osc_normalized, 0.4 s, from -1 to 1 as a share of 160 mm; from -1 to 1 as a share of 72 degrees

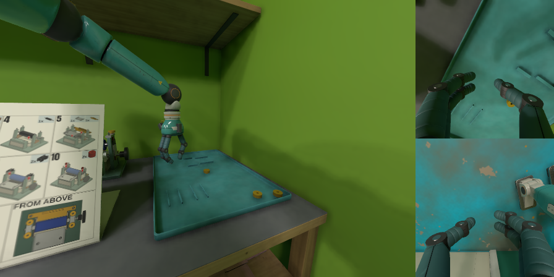R -83 -336 347, 0 0 -100, 34 94 0, 33, tips 0 -26 146, 12 24 147, -12 24 147. L 436 526 873, 0 0 -100, 99 13 0, 32, tips 0 25 146, 12 -24 147, -12 -24 147. Base. Head 46 11. Camera 170 67 1047, 68 70 -19, 72 -70 0

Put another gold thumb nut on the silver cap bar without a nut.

[0.000, 0.000, 0.000, 0.000, 0.000, 0.000, 0.47, 0.000, 0.000, 0.000, 0.000, 0.000, 0.000, 0.000, 0.000, 0.000, 0.362, -0.305, -0.046, 0.000, 0.001, 0.365, 0.49, 0.000, 0.000, 0.000, 0.000, 0.000, 0.000, 0.000, 0.000, 0.000, -0.002, 0.001, 0.000, 0.000, 0.000]
